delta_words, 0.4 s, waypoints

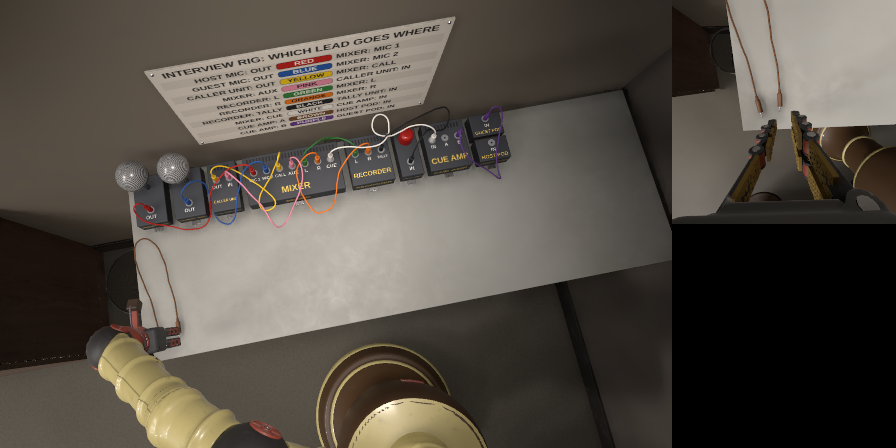R -418 1182 -33, 2 100 4, 98 -3 20, 24. Base. Camera 1294, -1 98 21, 100 1 0

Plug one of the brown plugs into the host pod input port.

R left 4 down 24 near 8 tipnear 6 B500500500
